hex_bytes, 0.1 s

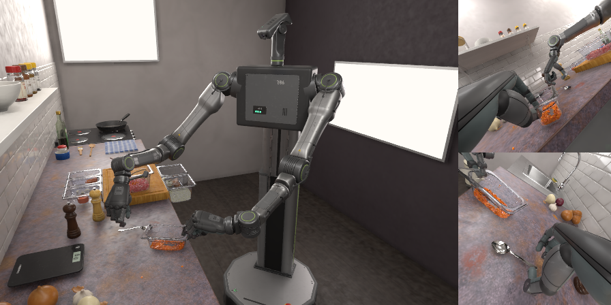R -429 686 1134, 0 100 0, 5 0 -100, 26, tips 20 25 128, 20 85 129, 8 52 88, -11 47 79, -26 46 71. L -158 659 1007, -70 71 11, 71 71 -4, 0, tips 18 -45 147, 19 -65 149, 7 -53 74, -12 -51 67, -26 -50 60. Camera 722, 0 32 95, 100 0 0

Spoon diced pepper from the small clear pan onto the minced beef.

7EE806831800800800DDD80281280A80981E801800800800800800800800800800800800800800800800FFE800800800800800800800800800800800800800800800
